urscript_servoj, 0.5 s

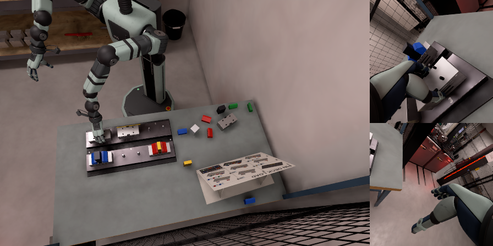R joints 153 19 32 109 38 -9 -9, 540 -160 1178, 0 0 -100, 100 0 0, 81, tips 13 -10 103, 18 89 104, 3 90 105, -11 90 102. L joints 115 -12 9 81 35 -9 47, 603 187 945, 1 -1 -100, -70 -71 0, 50, tips 13 -8 105, 17 -70 105, 3 -71 105, -11 -71 102. Torso joints 820. Base. Camera 753 757 2129, -38 -17 -91, -55 83 8
servoj([2.6644, 0.3365, 0.5662, 1.8992, 0.6598, -0.1653, -0.1526]) # right
rq_move(0) # right
set_thumb([0.013, -0.010, 0.103]) # right
set_index([0.018, 0.089, 0.104]) # right
set_middle([0.003, 0.090, 0.105]) # right
set_ring([-0.011, 0.090, 0.102]) # right
servoj([2.0003, -0.2091, 0.1618, 1.4221, 0.6066, -0.1520, 0.8184]) # left
rq_move(97) # left
set_thumb([0.013, -0.008, 0.105]) # left
set_index([0.017, -0.070, 0.105]) # left
set_middle([0.003, -0.071, 0.105]) # left
set_ring([-0.011, -0.071, 0.102]) # left
set_torso([0.820])
set_base([0.000, 0.000, 0.0000])

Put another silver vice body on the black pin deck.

servoj([2.6624, 0.3357, 0.5661, 1.8970, 0.6593, -0.1654, -0.1532]) # right
servoj([1.9905, -0.2092, 0.1592, 1.4116, 0.6069, -0.1530, 0.8172]) # left
rq_move(90) # left
set_thumb([0.013, -0.007, 0.105]) # left
set_index([0.017, -0.071, 0.105]) # left
set_middle([0.004, -0.072, 0.105]) # left
set_ring([-0.011, -0.072, 0.102]) # left
set_base([0.000, 0.000, 0.0004])
